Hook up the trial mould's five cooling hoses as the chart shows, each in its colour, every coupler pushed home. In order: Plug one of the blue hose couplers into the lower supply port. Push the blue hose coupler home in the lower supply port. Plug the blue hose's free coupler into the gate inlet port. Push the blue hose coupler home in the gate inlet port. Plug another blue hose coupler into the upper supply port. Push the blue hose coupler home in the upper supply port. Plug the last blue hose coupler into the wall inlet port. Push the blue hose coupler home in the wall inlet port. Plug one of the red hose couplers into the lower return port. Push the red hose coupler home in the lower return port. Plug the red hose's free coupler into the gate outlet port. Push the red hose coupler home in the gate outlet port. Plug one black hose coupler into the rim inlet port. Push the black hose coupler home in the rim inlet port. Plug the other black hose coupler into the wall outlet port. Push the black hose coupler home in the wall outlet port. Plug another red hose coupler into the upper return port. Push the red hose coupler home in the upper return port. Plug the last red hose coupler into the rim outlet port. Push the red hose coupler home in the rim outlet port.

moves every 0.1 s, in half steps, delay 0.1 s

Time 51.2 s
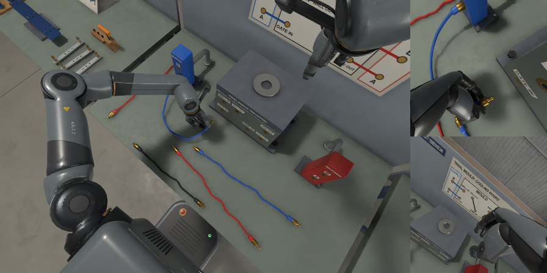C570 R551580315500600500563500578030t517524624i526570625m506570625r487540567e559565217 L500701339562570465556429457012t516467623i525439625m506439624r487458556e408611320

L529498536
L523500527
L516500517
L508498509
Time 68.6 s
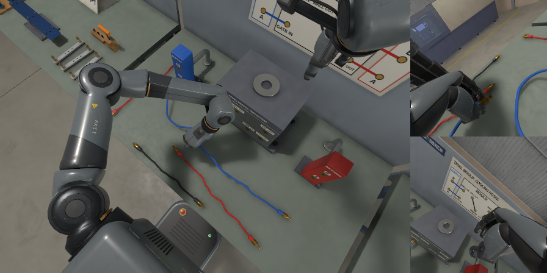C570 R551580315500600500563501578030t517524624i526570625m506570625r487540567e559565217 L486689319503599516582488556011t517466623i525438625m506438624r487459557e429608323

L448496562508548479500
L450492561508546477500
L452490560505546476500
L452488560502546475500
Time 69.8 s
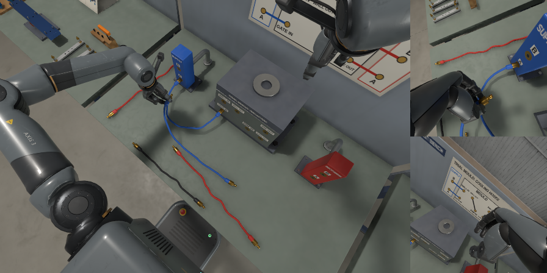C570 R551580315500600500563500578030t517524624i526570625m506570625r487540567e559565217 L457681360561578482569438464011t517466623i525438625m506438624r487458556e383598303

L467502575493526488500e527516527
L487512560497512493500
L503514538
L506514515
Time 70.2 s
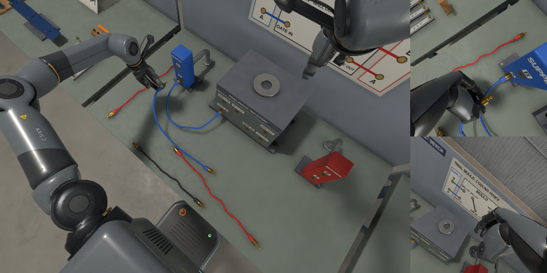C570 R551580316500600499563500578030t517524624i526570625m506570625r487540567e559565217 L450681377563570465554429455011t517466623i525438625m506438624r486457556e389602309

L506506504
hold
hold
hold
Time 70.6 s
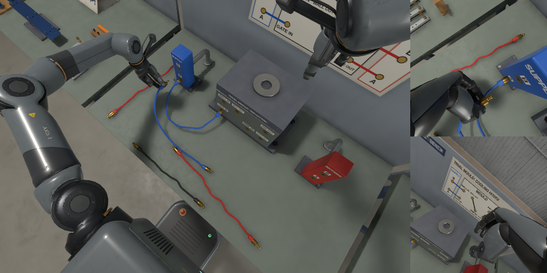C570 R551580315500600500563501578030t517524624i526570625m506570625r487540567e559565217 L451683378563570466554429454011t517466623i525438625m506438624r486457556e390603310

hold
hold
hold
L511492519499502503500
L524484540
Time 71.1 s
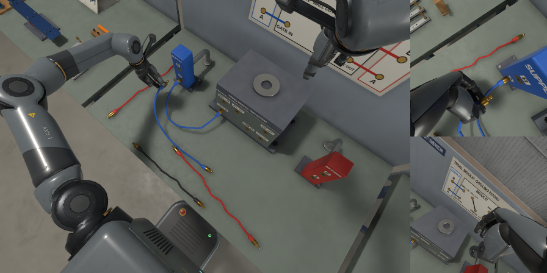C570 R551580315500600499563501578030t517524624i526570625m506570625r487540567e559565217 L451683378563570466554429455011t517466623i525438625m506438624r486457556e390603310

L535488546498502501500
L536498543
L530500535
L521498524
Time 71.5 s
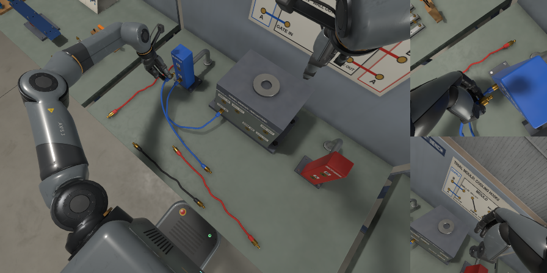C570 R551580316500600499563501578030t517524624i526570625m506570625r487540567e559565217 L458681388562570464554429455011t517466623i525438625m506438624r486457556e400607316

L509498511
hold
hold
hold
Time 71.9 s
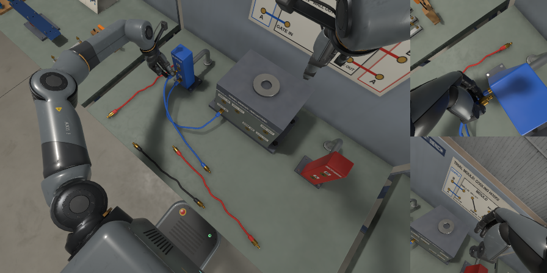C570 R551580315500600500563501578030t517524624i526570625m506570625r487540567e559565217 L460681390562570464554429455011t517466623i525438625m506438624r486457556e404608318

hold
L503500503
L505500507
L508500508
L508500508
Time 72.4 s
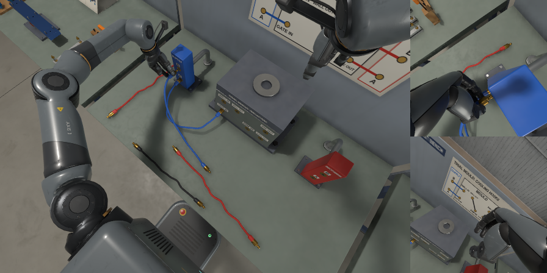C570 R551580315500600499563501578030t517524624i526570625m506570625r487540567e559565217 L460681391562570464554429455011t517466623i525438625m506438624r486457556e405609318

L508498508
L507498510
L508500509
L508500508
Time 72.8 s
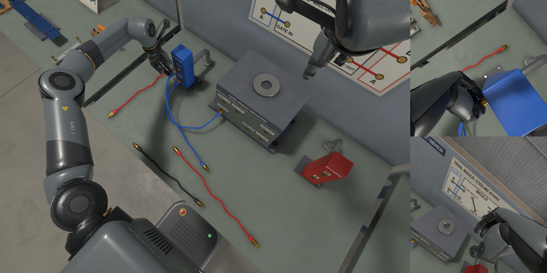C570 R551580315500600500563501578030t517524624i526570625m506570625r487540567e559565217 L462681393562570464554429455011t516466623i525438625m506438624r486457556e407610320

L508498509
L510498513
L513500514
L512500512
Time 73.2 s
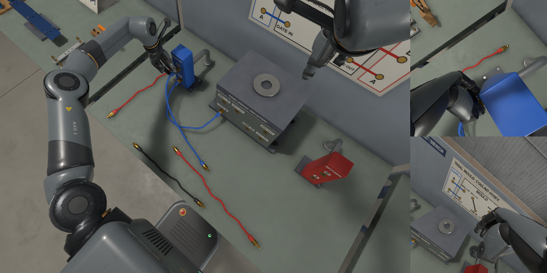C570 R551580315500600500563500578030t517524624i526570625m506570625r487540567e559565217 L463681394562570464554429455011t515466623i525439624m506438624r486457556e410611320

L503500501500500500500
L502498499502500499500t508467485m500519490
hold
hold
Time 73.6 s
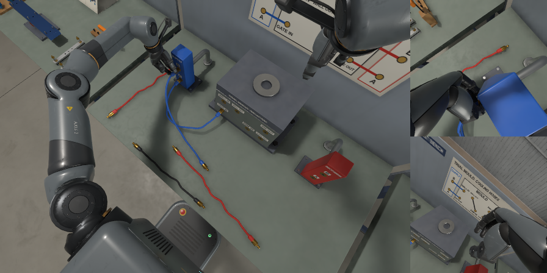C570 R551580315500600499563501578030t517524624i526570625m506570625r487540567e559565217 L463681394561570464554429455011t515466623i525439624m506438624r486457556e410611320

hold
hold
L503500501
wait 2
Lt508467485
L503500501t507470487i499517493m500517491
Lt503486496i499508498m500508497
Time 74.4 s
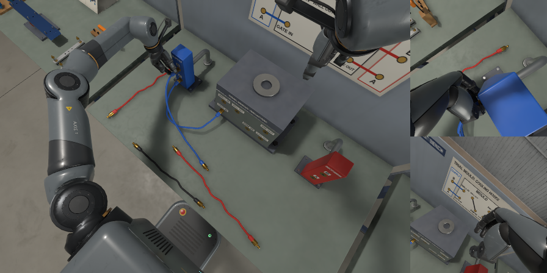C570 R551580315500600500563500578030t517524624i526570625m506570625r487540567e559565217 L463681394561570464554429454011t515467623i525439624m506439624r486457556e410611320

Lt499500500i500499500m500499500
Lt500501500
Lt500501500i500498500m500498500
Lt500501500i500498500m500498500
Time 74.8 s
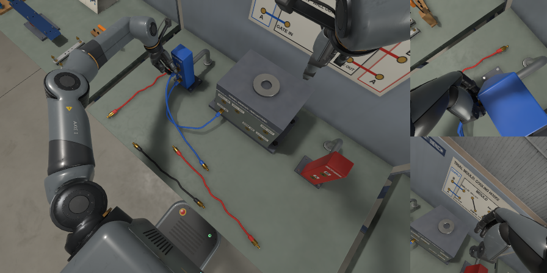C570 R551580315500600499563501578030t517524624i526570625m506570625r487540567e559565217 L463681394562570464554429454015t515469623i525437625m506437625r486457556e410611320

Lt500501500i500498500m500498500
hold
Lt500502500m500500499
L495500493t501502500m500501500r500501504
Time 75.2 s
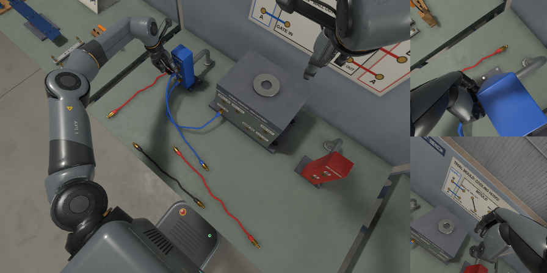C570 R551580315500600499563501578030t517524624i526570625m506570625r487540567e559565217 L463681395562570464554429454018t515470623i525435625m506435624r486457556e410611320

L492500486m500500501r500501505
L482500473t502500500m500500501r500501505
L472502460t501500500r500501505
L475502467r500501504
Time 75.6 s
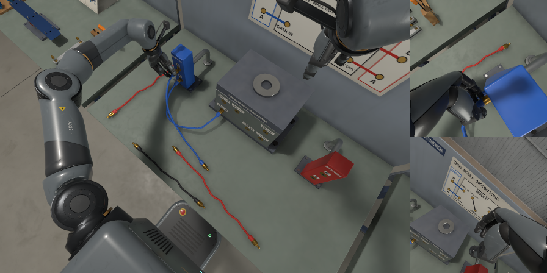C570 R551580316500600499563501578030t517524624i526570625m506570625r487540567e559565217 L460681390561570464554429454020t516472623i525435625m506435625r487458561e406609319

L489500485r500501504
Lr500501503
hold
hold
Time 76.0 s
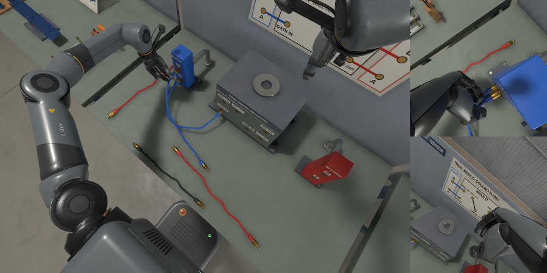C570 R551580315500600499563501578030t517524624i526570625m506570625r487540567e559565217 L458681387562570464554429454020t516471623i525435625m506435625r487460566e400607316

hold
Lt500497500i500504500m500505500
Lt500495500i500505500m500506500
Li500505500m500506500
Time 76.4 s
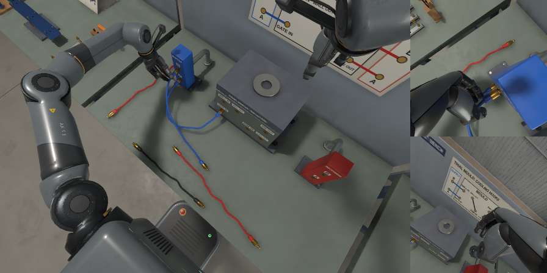C570 R551580315500600499563501578030t517524624i526570625m506570625r487540567e559565217 L458681387561570464554429454017t516470623i525437625m506437625r487460567e400607317

Lt500496500i499505500m500506499
Lt500496500i499505500m500506500
Lt500496500i500501500m500506500
Lt500496500i500499500m500505500
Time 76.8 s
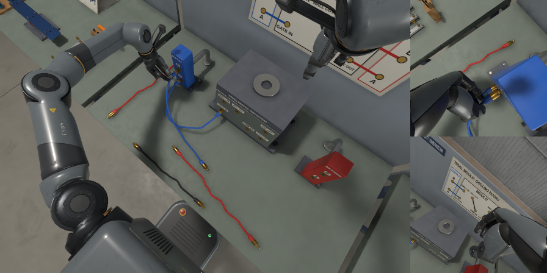C570 R551580316500600499563501578030t517524624i526570625m506570625r487540567e559565217 L458682387561570464554429454005t517465623i524442625m506445625r487460567e400608317

Lt500495500m500506499
Lt500494500m500507499
Lt500493500
Lt501495499i500503499m500504498
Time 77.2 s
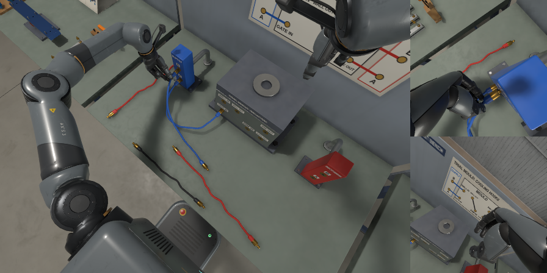C570 R551580315500600499563501578030t517524624i526570625m506570625r487540567e559565217 L458681387562570464554429454004t516464625i525440625m506447627r487460567e400607317

Lt502479492i499512496m500512493r500500498
Lt505466483i498519493m500519488r500500497
Lt504467485i499516494m500519489
L503500501t503474490i499512496m500515492r500500497
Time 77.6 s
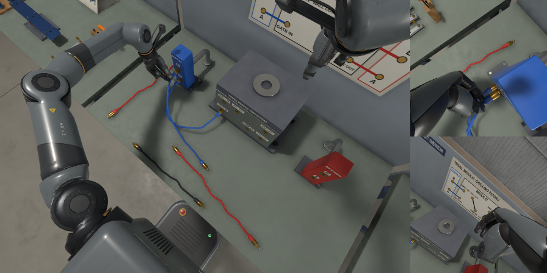C570 R551580316500600499563501578030t517524624i526570625m506570625r487540567e559565217 L458681387562570464554429454000t516462624i524443625m506448626r487460564e400607317

L505498507t504472488i499514495m500516491r500500497
L510496513t504468485i499516494m500518490
L516496517t505464482i499517492m500520488r500500497
L520494520t506461479i498519491m500521486
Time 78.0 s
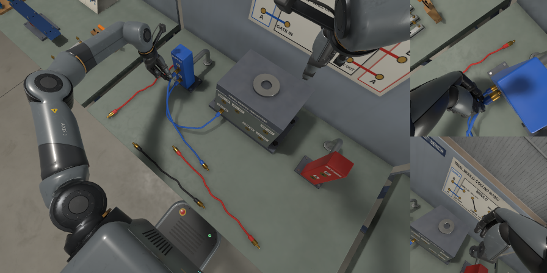C570 R550580315500600500563500578030t517524624i526570625m506570625r487540567e559565217 L458681388561570464555429455000t516462624i524444625m506449626r487460561e402608317

L524494520t506459478i498520491m500522486r500500497
R509504505 L527494521503500497500
L526494519r500499498
R511504504 L522496516
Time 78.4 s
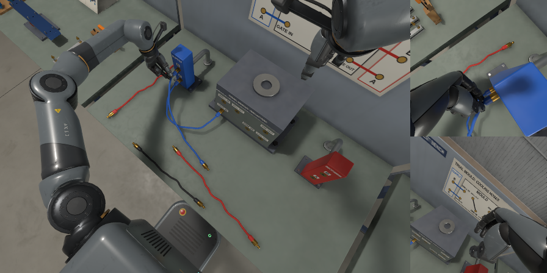C570 R550579315500600500562500578030t517524624i526570625m506570625r487540567e559565217 L459681390561570463554429455000t516462624i524444625m506449626r487460558e404609318

Lt506464482i499518492m500519488
Lt505468486i499515494m500517490r500498500
Lt504473489i499513495m500515492r500499500
Lt503478492i499510496m500512493r500500501
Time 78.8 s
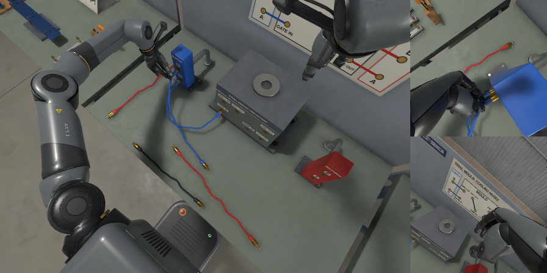C570 R550579314500600500562500578030t517524624i526570625m506570625r487540567e560565217 L459681390561570463555429455000t516462624i524444625m506449626r487458557e405610319

Lt502483494i499508497m500510494r500501502
L518498512t502488496i500506498m500507496r500501503
L509500500i500505498r500501504
L501500493
R504504505 L499500492
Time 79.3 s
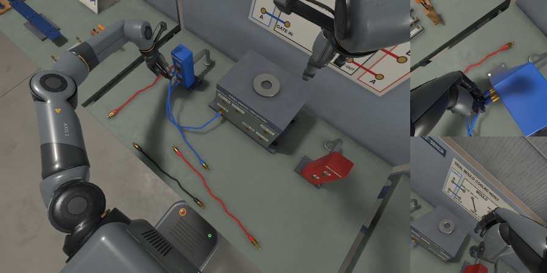C570 R551579315500600500563500578030t517524624i526570625m506570625r487540567e560565217 L459681390561570464554429455000t516463625i524444625m506449626r487459560e404609318

R501502502 L499500492t502488497r500500502
L497500493
R497498499 L498500494500500500500
L498500494t501487496
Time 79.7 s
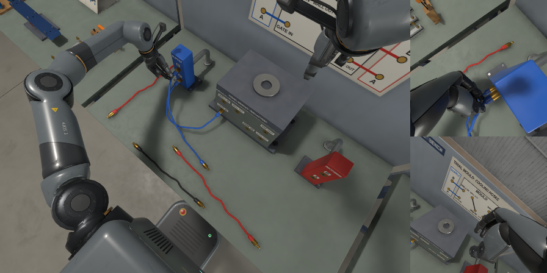C570 R552580315500600499563501578030t517524624i526570625m506570625r487540567e560565216 L458681389562570464554429454000t517463625i524443625m506449626r487459563e401608317

Li499506498m500507496
L497502497t501486495i499507498m500508496r500500499
R499498498 Lt501485495
L498500496t501487496i500505499m500506497
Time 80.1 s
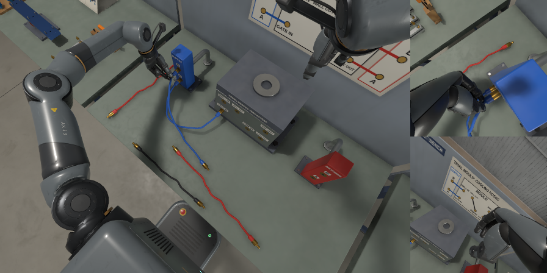C570 R551580316500600499563501578030t517524624i526570625m506570625r487540567e559565217 L458681389562570464554429454000t517462625i524444625m506450626r487459563e401608317

L500500500t500498498i500497500m500495499r500500502
L500500500t500510499i501489500m500483500r500500503
L502500499t500514499i501486500m500482500r500500504
R501500497 L499496503t499515499i501488500m500484499
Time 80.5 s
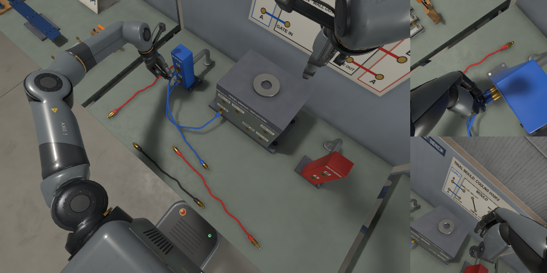C570 R551580316500600499563501578030t517524624i526570625m506570625r487540567e559565217 L458681389562570464554429454004t517463624i525441625m506445625r487459564e401608317

L491488504t499508500m500493499
L479474502i500498500
L465454500
L464440478503506501500
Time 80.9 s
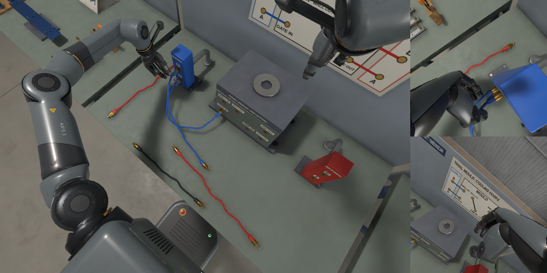C570 R551580316500600499563501578030t517524624i526570625m506570625r487540567e559565217 L456678389562570464554429454031t516477624i526430625m506430625r487459567e400607316

L477434447504516505500
L500452424508528509500
L524486415515540513500
L541514414517548514500
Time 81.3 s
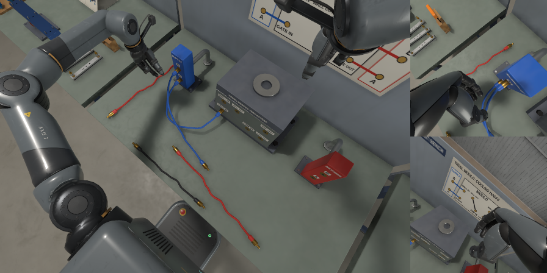C570 R551580316500600499563501578030t517524624i526570625m506570625r487540567e559565217 L451667380555574461551433445031t516477624i526430625m506430625r487459567e390600309

L549524418519550514500
L548526420520550511500
R500500500 L544526420521550508500
L543526418520548506500
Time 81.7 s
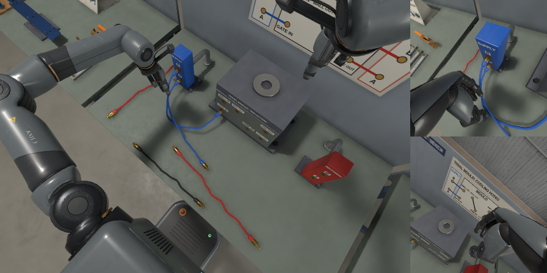C570 R551580316500600499563501578030t517524624i526570625m506570625r487540567e559565217 L460671362531585457533448421031t516477624i526430625m506430625r487459567e386597305

L545526417521548504500
L546528419522548501500
L546528419522548499500
L543528418523548497500
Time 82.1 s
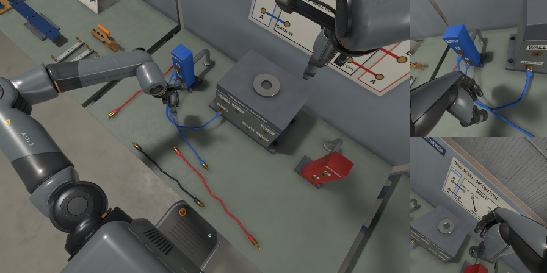C570 R551580315500600499563501578030t517524624i526570625m506570625r487540567e559565217 L469677344513593465502464407031t516477624i526430625m506430625r487459567e385597304

L542526416523548497500e504498505
L542526416524548494500e510498509
L543526418522548490500e514502511
L541526419519548489500
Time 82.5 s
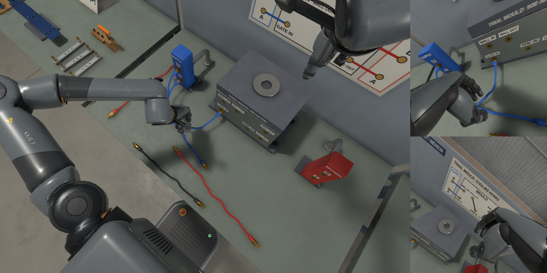C570 R551580315500600499563501578030t517524624i526570625m506570625r487540567e559565217 L479685324505598481462484409031t516477624i526430625m506430625r487459567e387597306

L540524417519548488500
L537536421518546486500
L536558428515542485500
L532568438512532488500
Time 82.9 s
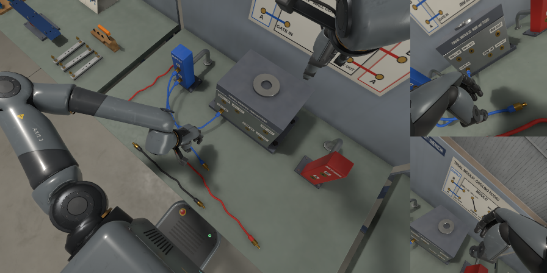C570 R551580315500600499563501578030t517524624i526570625m506570625r487540567e559565217 L487690309508599492435499424031t516477624i526430625m506430625r487459567e390599309

L525566452506518493500
L518554466503508497500
L511538480
L504520489
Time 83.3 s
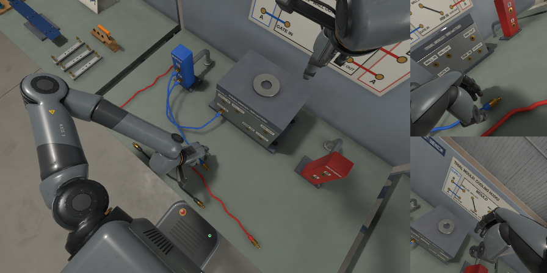C570 R551580316500600499563501578030t517524624i526570625m506570625r487540567e559565217 L493705298512599495423507436031t516477624i526430625m506430625r487459567e399610316

hold
hold
hold
hold
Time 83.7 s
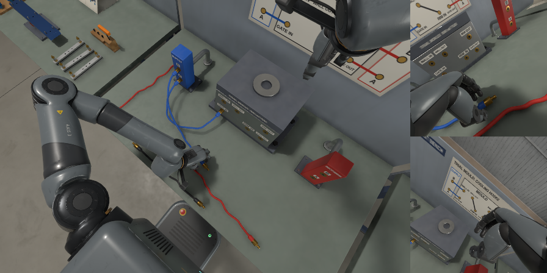C570 R551580315500600499563501578030t517524624i526570625m506570625r487540567e559565217 L494707297513599496423507436031t516477624i526430625m506430625r487459567e401613317

L503502501500498500500t500497500i500501500
L504506500500496500500t501489498i500505499m500504499r500500499
L504508500500496500500t500496500i500504500m500503500r500501500
L505508502500496500500t501492498i500504499m500504499r500500499
L507510501500494500500t500503500i500499500m500500501r500501500
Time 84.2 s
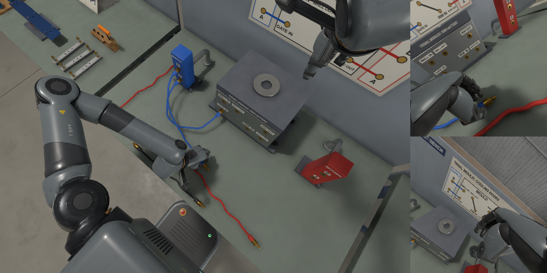C570 R551580315500600499563501578030t517524624i526570625m506570625r487540567e559565217 L494708297513599496425507434021t517470623i525433624m506433624r487459566e402614318

L507510501500494500500t500502500i500499500m500501500e516510506
L506510499500496500500i500500501r500500501e515506509
L504508500500496500500m500501500
L502510499i500501500
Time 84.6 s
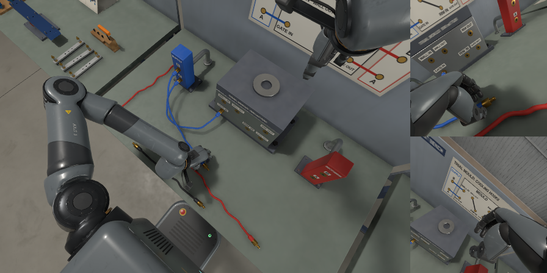C570 R551580315500600499563501578030t517524624i526570625m506570625r487540567e559565217 L496710297513599496427507432022t517472623i525433625m506434624r487460567e405616319

L500510500
L500510500
L500510500
L500512500
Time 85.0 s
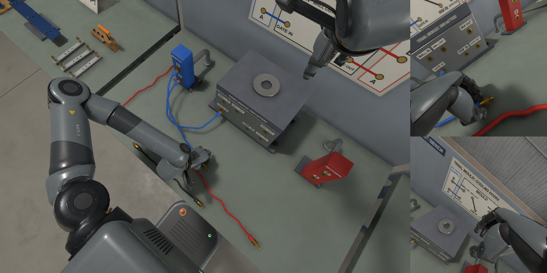C570 R551580315500600499563501578030t517524624i526570625m506570625r487540567e559565217 L496712297513599496428507431022t517472623i525434625m506434625r487460567e406618319

L500500500
Lt500501501
hold
hold
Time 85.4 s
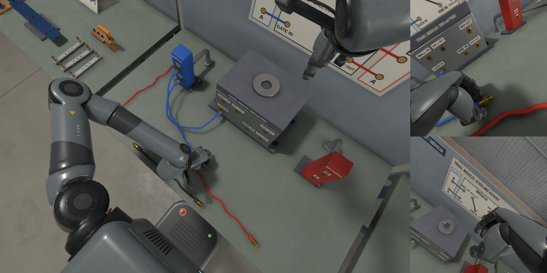C570 R551580315500600500563500578030t517524624i526570625m506570625r487540567e559565217 L496713297513599496428507431022t517472623i525434625m506434625r487460567e406619319

hold
hold
Lt500499500i500501500m500501500
Lt500495500i500505500m500505500
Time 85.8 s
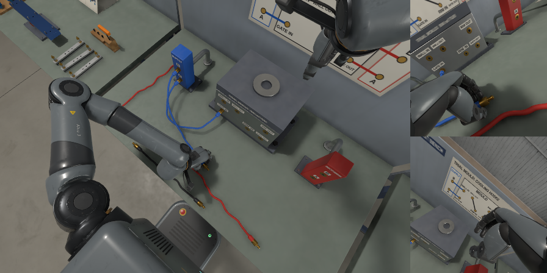C570 R551580315500600500563501578030t517524624i526570625m506570625r487540567e559565217 L496713297513599496428507431022t517472624i525434625m506434625r487460567e406618319

hold
Lt500495500i500505500m500505500
Lt500498500i500502500m500501500
Lt502483494i499508497m500507496r500500498
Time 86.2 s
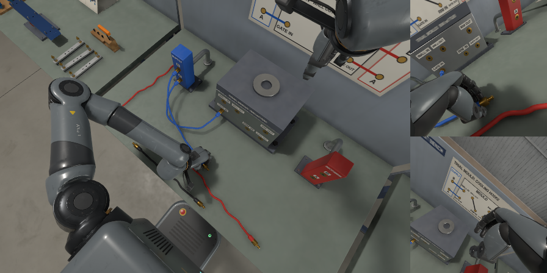C570 R551580315500600500563501578030t517524624i526570625m506570625r487540567e559565217 L496713297513599496428507431016t516470624i525438625m506438625r487460567e406618319

Lt504470487i499514494m500514493r500500497
Lt505462481i499518492m500518491
Lt505464483r500500497
Li498519492r500500497
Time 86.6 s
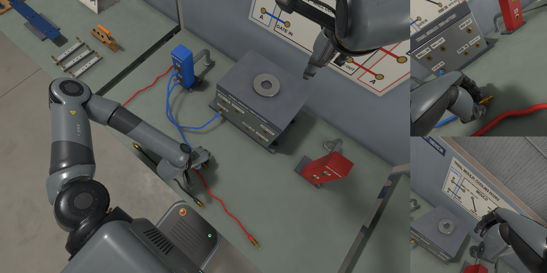C570 R551580315500600499563501578030t517524624i526570625m506570625r487540567e559565217 L496713297513599496428507431012t516467623i525439624m506439624r487460564e406619319

Lr500500497
L500492500r500500497
L500480500
L500460504499494503500r500500497
